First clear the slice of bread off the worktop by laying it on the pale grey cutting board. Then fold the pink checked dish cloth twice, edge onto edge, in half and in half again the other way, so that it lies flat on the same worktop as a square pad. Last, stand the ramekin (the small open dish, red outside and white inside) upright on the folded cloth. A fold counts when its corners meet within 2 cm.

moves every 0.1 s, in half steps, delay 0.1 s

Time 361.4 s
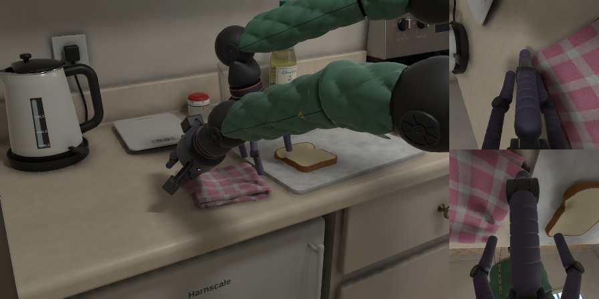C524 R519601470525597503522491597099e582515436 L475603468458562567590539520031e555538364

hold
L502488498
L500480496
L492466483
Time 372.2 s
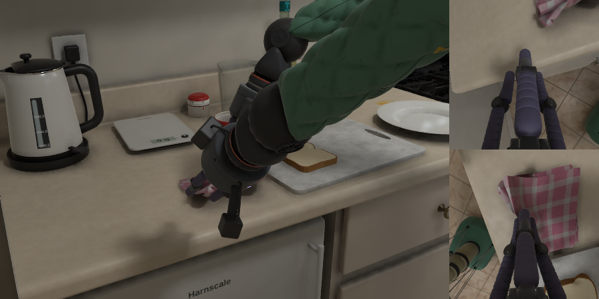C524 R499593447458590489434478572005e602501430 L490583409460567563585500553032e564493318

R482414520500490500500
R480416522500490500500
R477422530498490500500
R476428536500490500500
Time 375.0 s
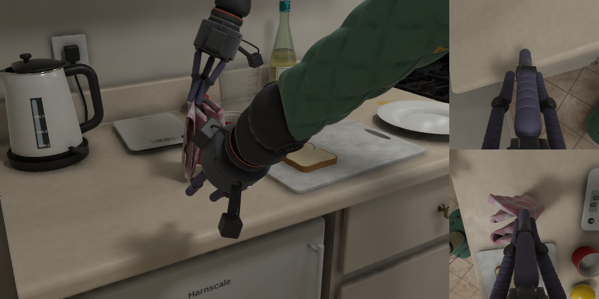C524 R483568471461590482422478559005e584513438 L490583409460567563585500553032e564493318

hold
hold
hold
hold
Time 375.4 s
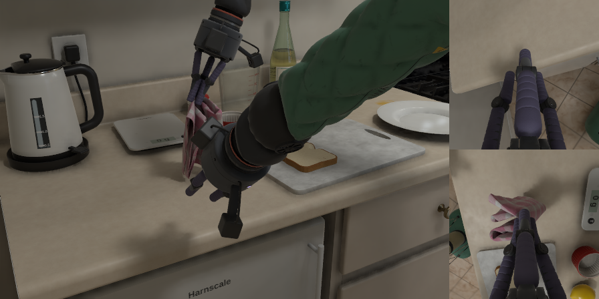C524 R483568471461590482422478559005e584513438 L490583409460567563585500553032e564493318

hold
hold
hold
hold
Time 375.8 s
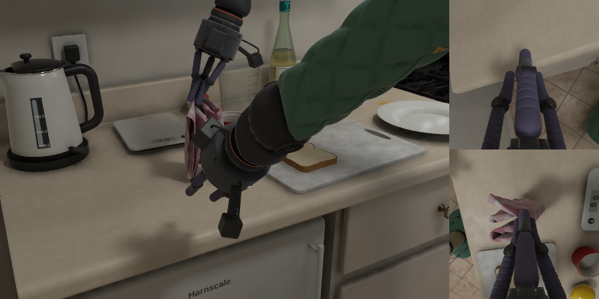C524 R483568471461590482422478559005e584513438 L490583409460567563585500553032e564493318

hold
hold
hold
hold
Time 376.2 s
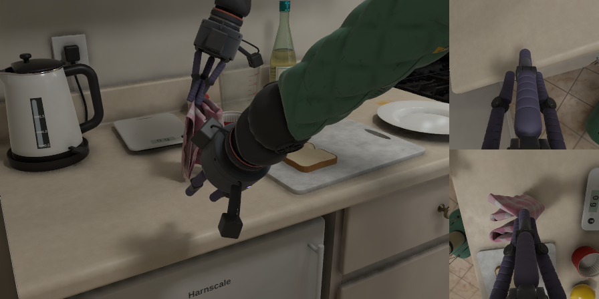C524 R483568471461590482422478559005e584513438 L490583409460567563585500553032e564493318

hold
hold
hold
hold
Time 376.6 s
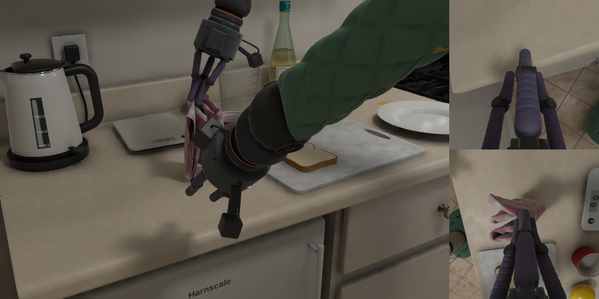C524 R483568471461590482422478559005e584513438 L490583409460567563585500553032e564493318

hold
hold
hold
hold
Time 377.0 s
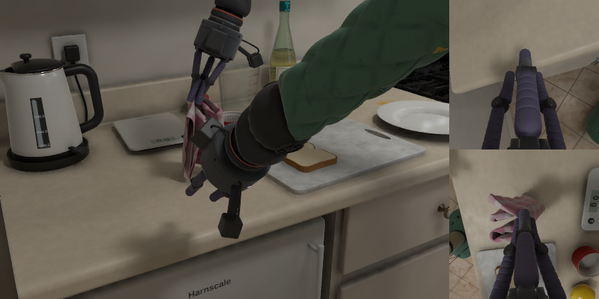C524 R483568471461590482422478559005e584513438 L490583409460567563585500553032e564493318

hold
hold
R517496474 L503498488
R530496449 L504498480500498500500
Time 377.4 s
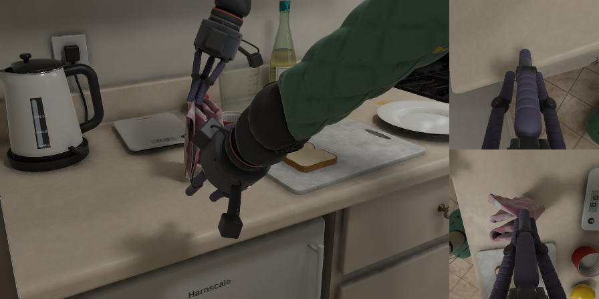C524 R483568471461590482422478559005e585512438 L490584409460567563585500553032e564493318

R542494430500500498500 L505498472
R546494424 L507498471500496500500
R542496426 L505500472500496500500
R540498428500500496500 L503502472500496500500
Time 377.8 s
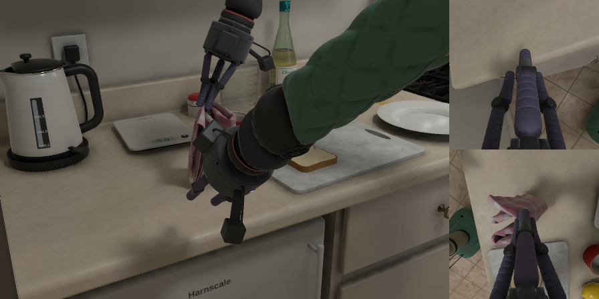C524 R489567461461590482423478559005e593503434 L490584406459567562584500554032e566493316

R538496430 L501500472
R540494428 L505500470500496500500
R542494430502498498500 L505498472
R541494436 L507500477500496500500
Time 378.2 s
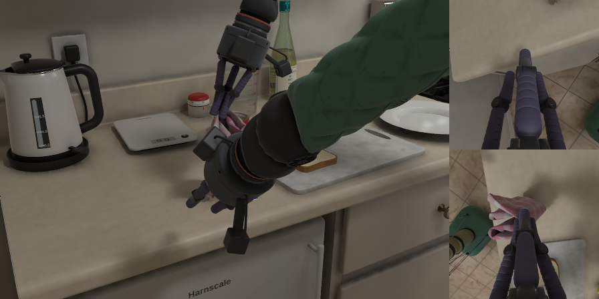C524 R496568447462591483422479559005e603493428 L491584401458567561582500557032e568493312

R529496457500500498500 L504500484
hold
R505498494
hold
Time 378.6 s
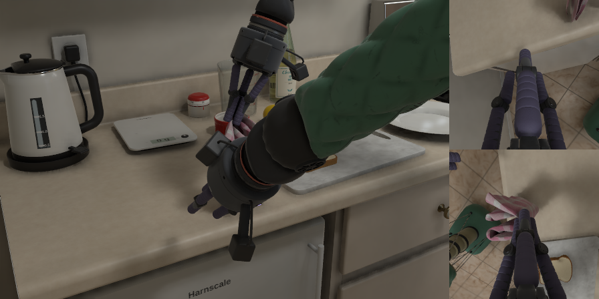C524 R501567440463591483422479559005e606490426 L491585398457567561582500558032e569494312

hold
hold
hold
R502494498
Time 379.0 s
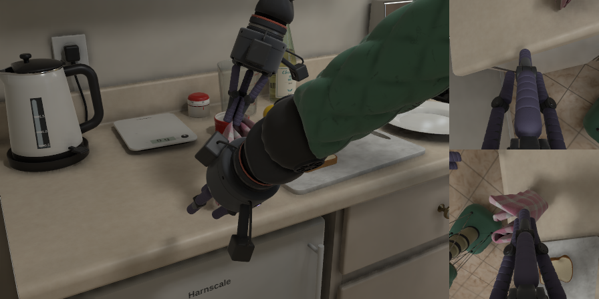C524 R501567440463591483422480559005e606490426 L491585398457567561582500558032e569494312

hold
hold
hold
hold
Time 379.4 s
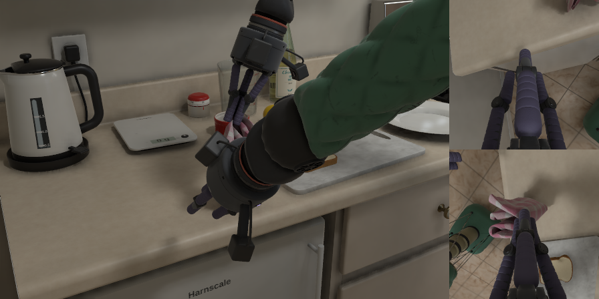C524 R501567440463591483422480559005e606490426 L491585398457567561582500558032e569494312

hold
hold
hold
hold
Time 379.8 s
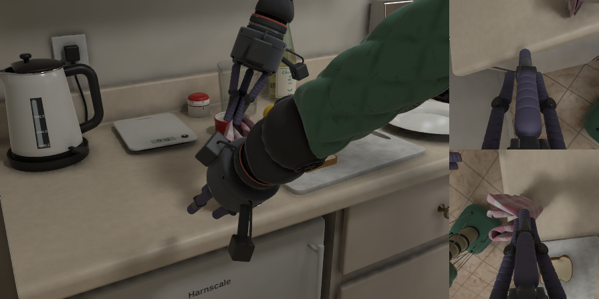C524 R501567440463591483422480559005e606490426 L491585398457567561582500558032e569494312

hold
hold
hold
hold
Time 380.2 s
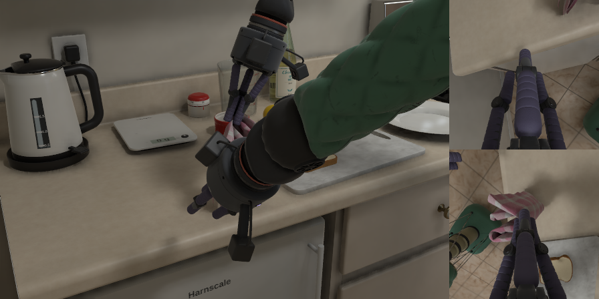C524 R501567440463591483422480559005e606490426 L491585398457567561582500558032e569494312

hold
hold
hold
hold
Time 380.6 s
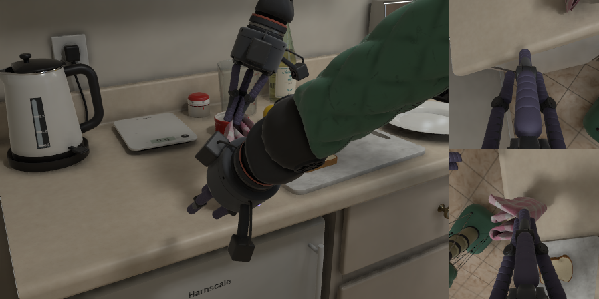C524 R501567440463591483422480559005e606490426 L491585398457567561582500558032e569494312

hold
hold
hold
hold
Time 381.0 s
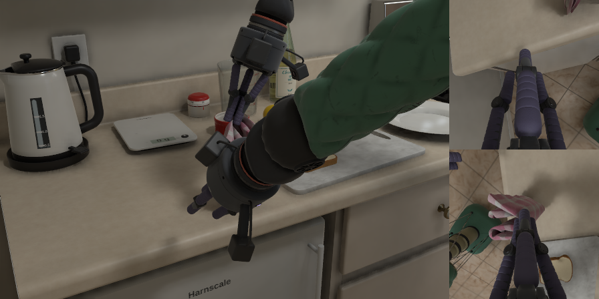C524 R501567440463591483422480559005e606490426 L491585398457567561582500558032e569494312

hold
hold
hold
hold
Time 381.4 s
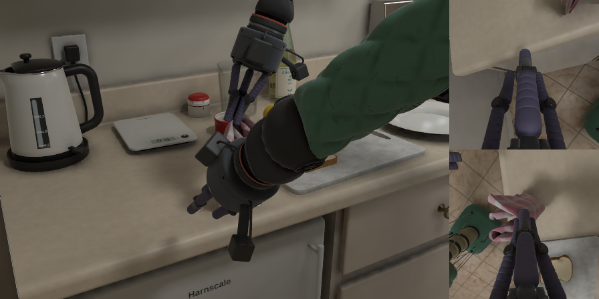C524 R501567440463591483422480559005e606490426 L491585398457567561582500558032e569494312

hold
hold
hold
hold
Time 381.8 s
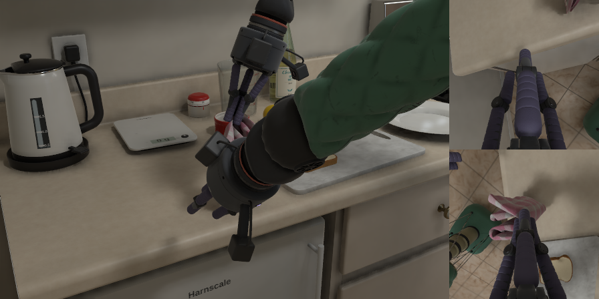C524 R501567440463591483422480559005e606490426 L491585398457567561582500558032e569494312

hold
hold
hold
hold
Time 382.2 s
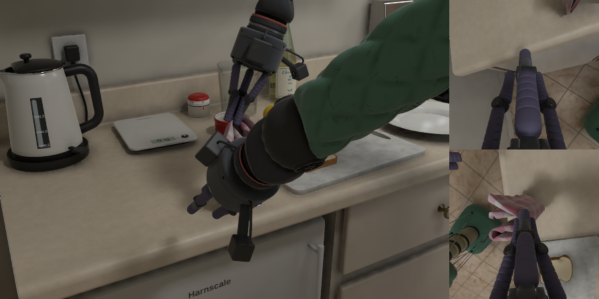C524 R501567440463591483422480559005e606490426 L491585398457567561582500558032e569494312

hold
hold
hold
hold
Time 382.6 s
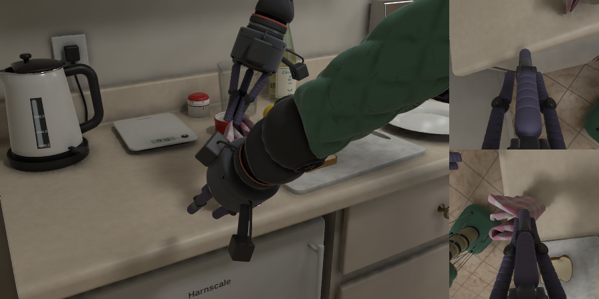C524 R501567440463591483422480559005e606490426 L491585398457567561582500558032e569494312

hold
hold
hold
hold
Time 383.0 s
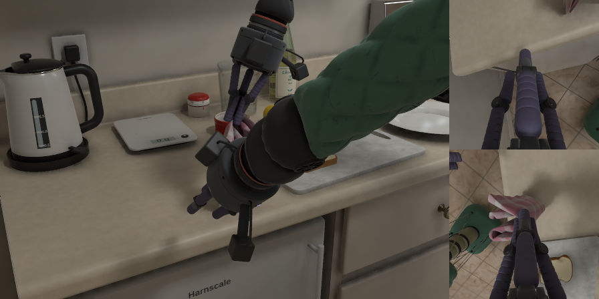C524 R501567440463591483422480559005e606490426 L491585398457567561582500558032e569494312

hold
hold
hold
hold
hold
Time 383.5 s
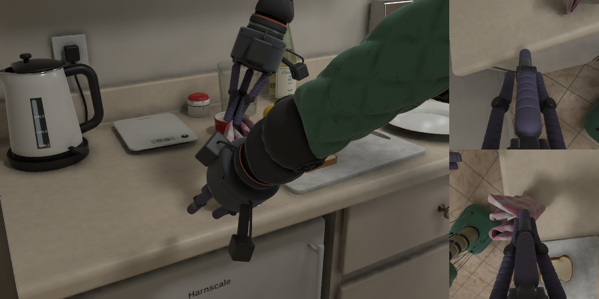C524 R501567440463591483422480559005e606490426 L491585398457567561582500558032e569494312

hold
hold
R500500502
R494514515500496500500e483526506
R487530529500494500500
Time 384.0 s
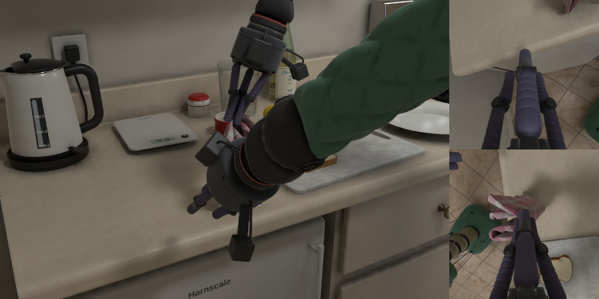C524 R501567440463591483422480559005e605491426 L491585398457567561582500558032e569494312

R477544542500494500500 L502498498
R473548547
R470550553
R474552556
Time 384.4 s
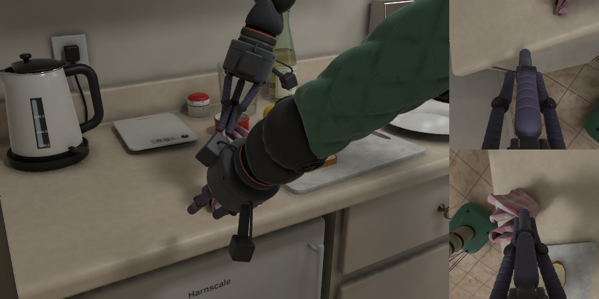C524 R496576448464592481420480557005e598500430 L491585398457567561582500558032e569494311

R476554556
R476556556
R476556556
R474558554
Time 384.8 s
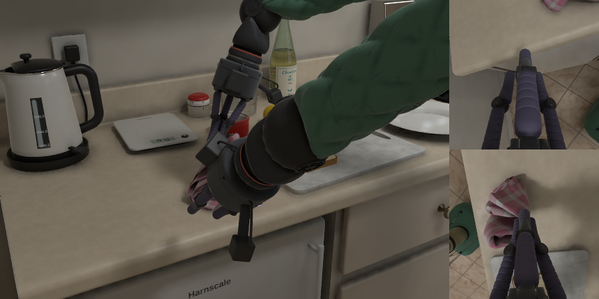C524 R491586459464592481420480557005e591510435 L491585398457567561582500558032e569494311

R474558554
R475556550
R479550544502500502500
R482544536
